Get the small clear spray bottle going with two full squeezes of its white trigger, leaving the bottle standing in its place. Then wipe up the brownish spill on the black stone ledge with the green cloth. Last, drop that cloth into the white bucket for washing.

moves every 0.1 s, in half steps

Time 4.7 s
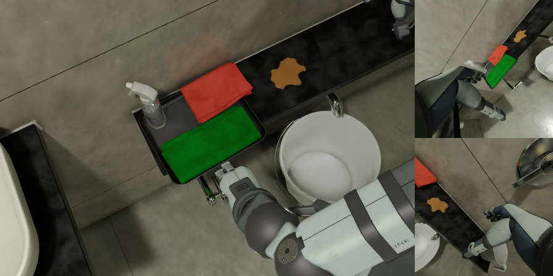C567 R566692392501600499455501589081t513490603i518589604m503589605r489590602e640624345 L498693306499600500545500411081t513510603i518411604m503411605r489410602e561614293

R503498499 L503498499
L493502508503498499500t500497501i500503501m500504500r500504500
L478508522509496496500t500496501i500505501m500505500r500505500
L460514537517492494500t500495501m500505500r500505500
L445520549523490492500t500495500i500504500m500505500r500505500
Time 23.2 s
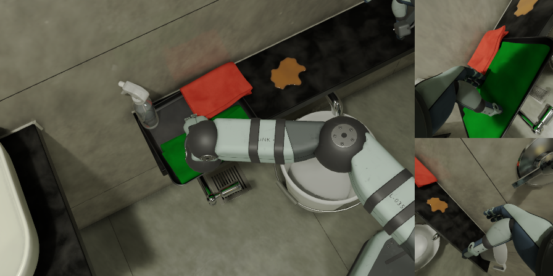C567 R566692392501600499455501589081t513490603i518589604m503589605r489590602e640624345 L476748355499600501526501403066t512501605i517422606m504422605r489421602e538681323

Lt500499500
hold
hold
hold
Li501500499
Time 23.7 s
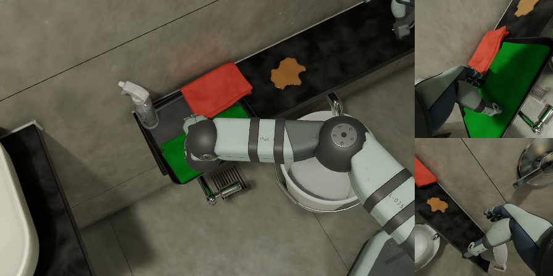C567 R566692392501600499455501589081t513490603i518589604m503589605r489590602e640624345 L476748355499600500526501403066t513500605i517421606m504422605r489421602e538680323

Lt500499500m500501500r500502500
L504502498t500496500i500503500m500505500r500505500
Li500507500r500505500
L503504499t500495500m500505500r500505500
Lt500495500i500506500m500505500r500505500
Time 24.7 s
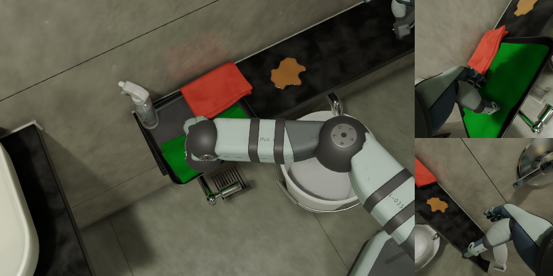C567 R566692392501600499455501589081t513490603i518589604m503589605r489590602e640624345 L476748355499600500526500403047t512494604i518435605m504434605r489435602e538681323

Lt500494500i500505500m500505500r500505500
L503506499t501494500i500505500m500505500r500505500
Lt501494500i500505500m500505500r500505500
Lt501494500i500504500m500505500r500505500
L502504497t501494500i500504500m500505500r500505500
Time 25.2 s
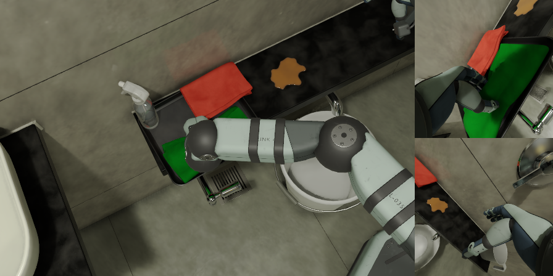C567 R566692392501600499455501589081t513490603i518589604m503589605r489590602e640624345 L476748355499600500526500403037t512491604i518441605m504441605r490442602e538681323

Lt501494500i500505500m500505500r500505500
Lt500494500m500505500r500505500
L503506499t500494500i500505500m500505500r500505500
Lt500493500i500505500m500505500r500505500
L503504499i500505500m500506500r500505500
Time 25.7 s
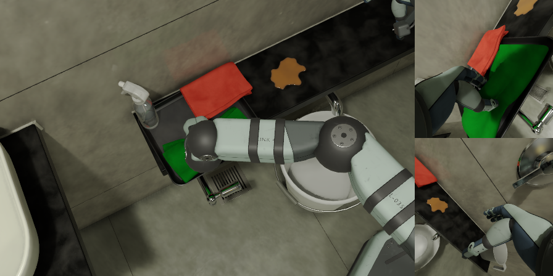C567 R566692392501600499455501589081t513490603i518589604m503589605r489590602e640624345 L476748355499600500526500403029t512488605i518446606m504447606r489449602e538681323

Lt500498500i500506500m500506500r500505500
Li500506500m500506499r500506500
Li500507500m500507499r500506500
Li500507499m500507499r500506500
Li500508499m500506499r500507499
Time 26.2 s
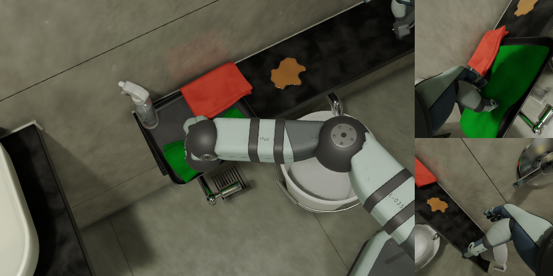C567 R566692392501600499455501589081t513490603i518589604m503589605r489590602e640624345 L476748355499600500526501403024t512489605i518453606m504453606r489456603e538681323

Li500508498m500507499r500506499
Li500507498m500506499
Lm500506499
Lt501486499i499504499m500503498
Lt502469493i498513494m501507495
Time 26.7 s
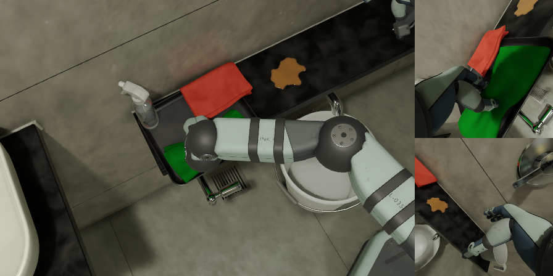C567 R566692392501600499455501589081t513490603i518589604m503589605r489590602e640624345 L476748355499600500525500403017t513488605i518459605m503458605r489461603e538681323

Lt504455483i497521488m501512493
Lt505453478i497524485m501513492
Li497524485m501513493
Lt505456478m501514493
Li496525484
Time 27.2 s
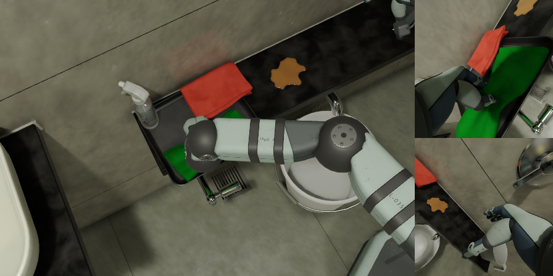C567 R566692392501600499455501589081t513490603i518589604m503589605r489590602e640624345 L476748355499600500525500403008t513481604i518461605m503461605r489460603e538681323

Lt506455477m502514492
L503496499
L503482499t506454476
L504466498
L504446498e495452497
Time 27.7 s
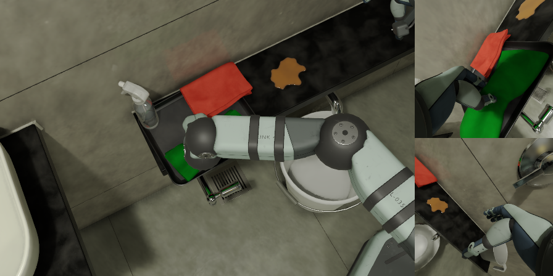C567 R566692392501600499455501589081t513490603i518589604m503589605r489590602e640624345 L476743355500600500526500403008t513481604i518460605m503461605r489460603e538678323

L506430501e494434494
L516428512503502499500e507434495
L530438524505504498500e514442499
L547458536509506500500e529446505
L562474549512508502500e539446508
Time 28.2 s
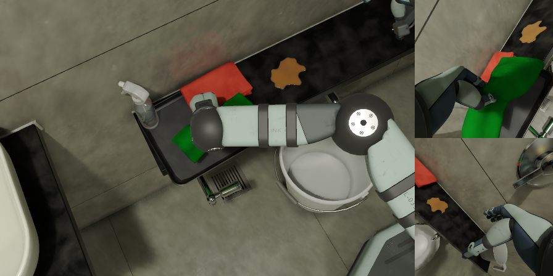C567 R566692392501600499455501589081t513490603i518589604m503589605r489590602e640624345 L483729361499600506522506403008t514480604i518460605m503461606r489460603e542661323

L573488557515510502500e545464514
L577496562517512503500t505454476e548486520
L577500562517512503500e552498522
L577498562517510503500e553502521
L577498562518510501500e547498515
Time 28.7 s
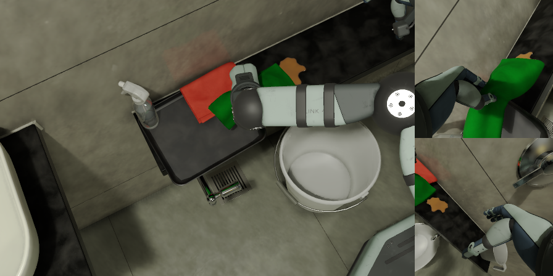C567 R566692392501600499455501589081t513490603i518589604m503589605r489590602e640624345 L503728379499598521512521403007t514479604i518460605m503460606r489460603e556656328

L576500561518510501500e534484505
L570506558517510503500e521482500
L564518550514510503500e510490499
L551534540511508501500e496504500
L539550529508504502500e482512499
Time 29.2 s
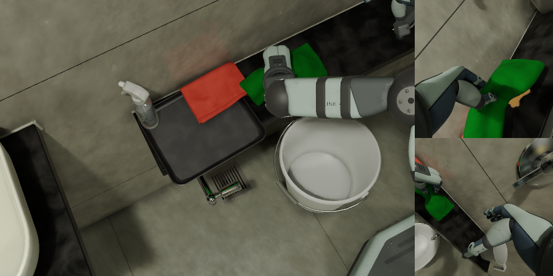C567 R566692392501600499455501589081t513490603i518589604m503589605r489590602e640624345 L520733393500594533504533406007t515479604i518458605m503460606r489460603e561653329

L524560518e474524501
L516562509
L508550502
L506536501
L503518502
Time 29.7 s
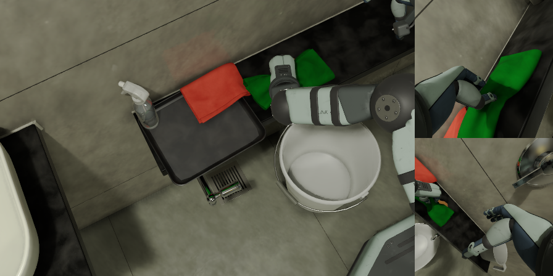C567 R566692392501600499455501589081t513490603i518589604m503589605r489590602e640624345 L523747395499594534503534406007t515479604i518458606m503460606r489460603e557660330

hold
hold
hold
hold
L499506522
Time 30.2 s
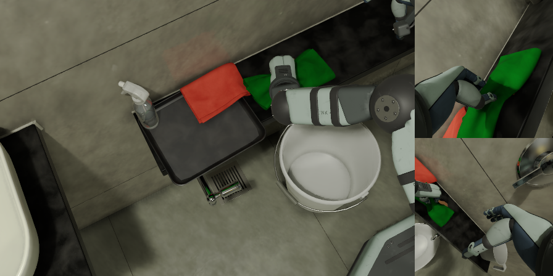C567 R566692392501600499455501589081t513490603i518589604m503589605r489590602e640624345 L522747396499594534503534406007t515479604i518458606m503460606r489460603e557661330

L496510560
L502510577
L517508572
L534508542
L543508506
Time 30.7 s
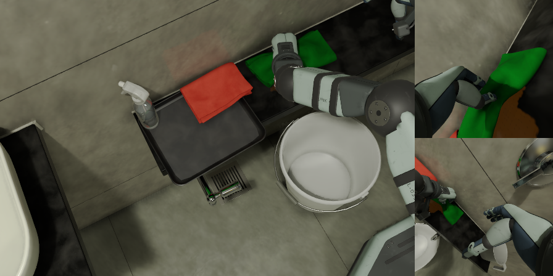C567 R566692392501600499455501589081t513490603i518589604m503589605r489590602e640624345 L526747411499594534503534406007t515479604i518458606m503460606r489460603e557667331

L541508464501500498500
L531510428
L513510413
L491510414
L473510441
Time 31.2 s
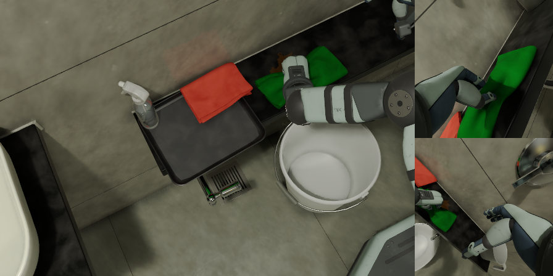C567 R566692392501600499455501589081t513490603i518589604m503589605r489590602e640624345 L529748394499594535503535406007t515478604i518457606m503460606r489460603e562659331

L463510477
R500500500 L462512518
L467512555
L484512576
L504512583
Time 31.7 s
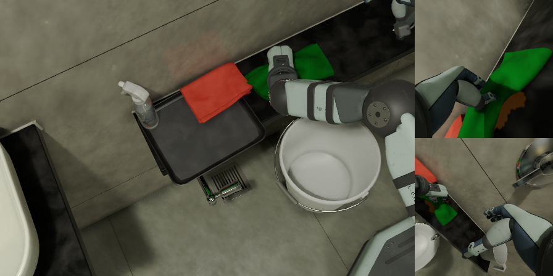C567 R566692392501600499454501589081t513490603i518589604m503589605r489590602e640624345 L522748405499594534503534406007t515478604i518457606m503460606r489460603e555664330

L525510562
L539510529
R501498498 L544510491
L539510451
L524510422
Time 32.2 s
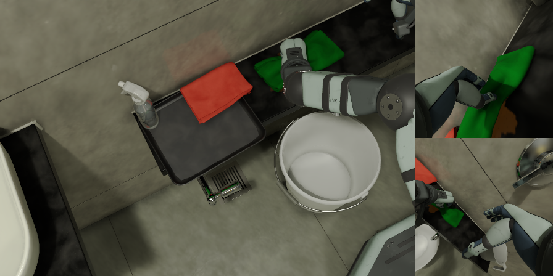C567 R566692392501600499455501589081t513490603i518589604m503589605r489590602e640624345 L530748405499594535503535406007t515478604i518457606m503460606r489460603e560663331

L506510409
R501500498 L486510423
L468512452
L463512493
L462512531
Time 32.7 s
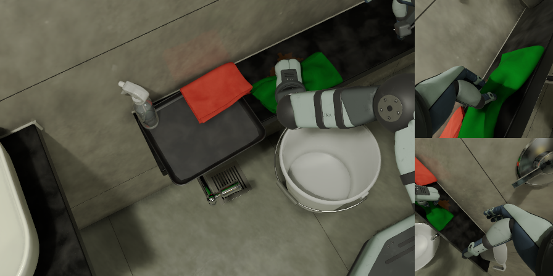C567 R566692392501600499455501589081t513490603i518589604m503589605r489590602e640624345 L525748394499594535503535406007t516478604i518457606m503460606r489460603e558660330

L473512563
L490512582
L512510576
L530510553
L540510515
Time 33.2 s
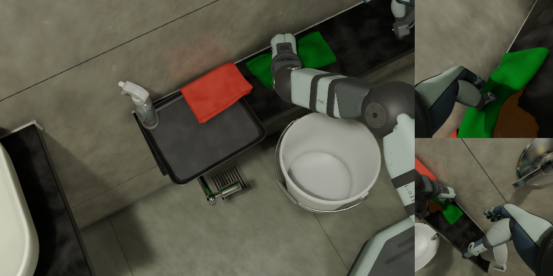C567 R566692392501600499455501589081t513490603i518589604m503589605r489590602e640624345 L524748410499594534503534406007t515478604i518457606m503460606r489460603e556667331

R501498498 L544510474
L535510437
L519510414
L496510413
R501500498 L479512431
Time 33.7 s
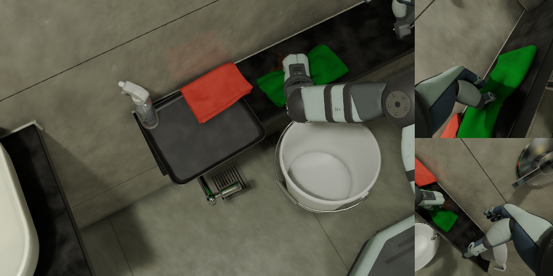C567 R566692392501600499455501589081t513490603i518589604m503589605r489590602e640624345 L530748397499594535503535406007t515478604i518457606m503460606r489460603e561659331

L475512454
hold
hold
L497510494
L500500500500500500500
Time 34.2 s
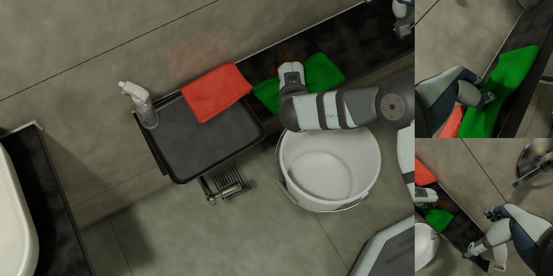C567 R566692392501600499455501589081t513490603i518589604m503589605r489590602e640624345 L527748392499594535503535406007t515478604i518457606m503460606r489460603e559658330

L501490494
L503476483498500499500e491472488
L510460471e490454481
L519448458500504500500e492440473
L532460440500508500500e491448474
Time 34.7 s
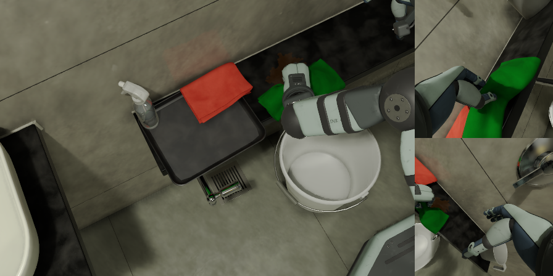C567 R566692392501600499455501589081t513490603i518589604m503589605r489590602e640624345 L530739384500594534502534406007t515478604i518457606m503460606r489460603e558649326

R501498498 L544484422499510497500e488468480
L550516416499508497500
L551542421501506498500
L548566440503500499500
R503500499 L540586465504494500500
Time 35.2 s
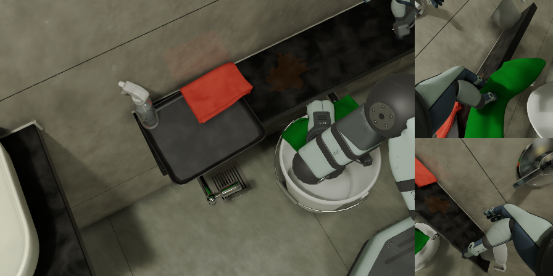C567 R566692392501600499455501589081t513490603i518589604m503589605r489590602e640624345 L542749366502594535499535406007t516478604i518457606m503460606r489460603e553650324

L536602486506488501500
L531604499506484501500
L529604502506484501500
L529606505508484502500
L529606505507482504500e503600502
